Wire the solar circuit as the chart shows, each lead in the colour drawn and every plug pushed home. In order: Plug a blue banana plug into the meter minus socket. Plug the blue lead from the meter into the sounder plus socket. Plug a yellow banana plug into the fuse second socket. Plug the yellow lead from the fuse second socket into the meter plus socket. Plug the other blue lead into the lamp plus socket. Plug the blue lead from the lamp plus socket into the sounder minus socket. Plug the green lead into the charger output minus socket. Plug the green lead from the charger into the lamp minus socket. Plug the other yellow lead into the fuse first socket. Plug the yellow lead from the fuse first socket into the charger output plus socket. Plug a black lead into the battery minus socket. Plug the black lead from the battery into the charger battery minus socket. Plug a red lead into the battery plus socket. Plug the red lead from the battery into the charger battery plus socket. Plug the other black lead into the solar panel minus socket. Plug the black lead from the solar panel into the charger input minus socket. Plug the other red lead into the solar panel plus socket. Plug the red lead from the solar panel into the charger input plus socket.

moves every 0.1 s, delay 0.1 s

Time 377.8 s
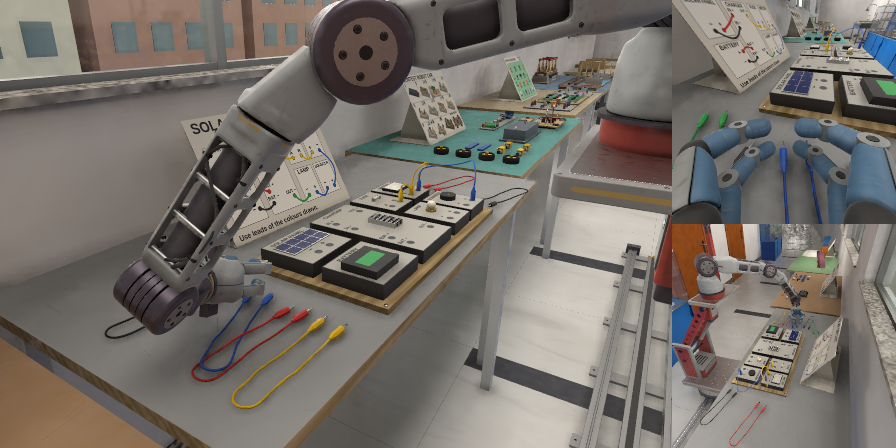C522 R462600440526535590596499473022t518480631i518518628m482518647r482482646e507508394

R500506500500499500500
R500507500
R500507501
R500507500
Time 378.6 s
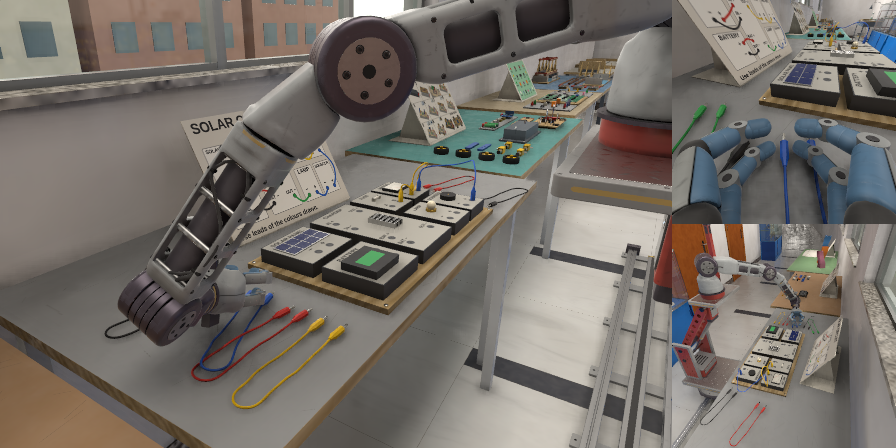C522 R461605440524536590597499474022t518480631i518518628m482518647r482482646e508513394

R500505500
R500503500
Rm500501499
R500500500m500502499
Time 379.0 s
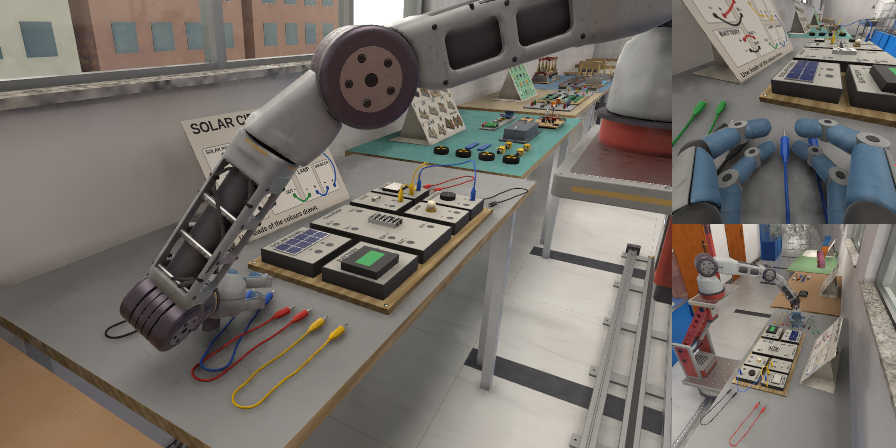C522 R461606440524536590597499475022t518480631i518518628m482517647r482482646e509514394

R500500501
Rm500503500
Rm500503501
Rm500502502
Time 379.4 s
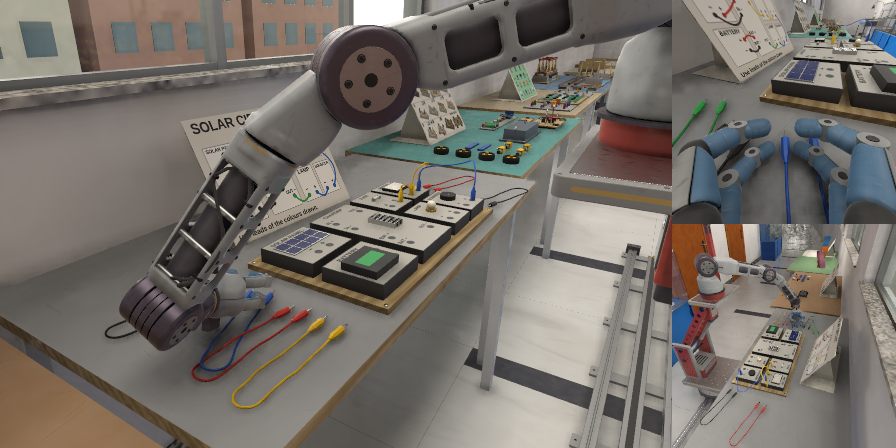C522 R461606440524536590597499475022t518480630i518518628m482518646r482482646e509514394

Rm500501502
Rm500499502
R501501501m500498501
Rm500497500
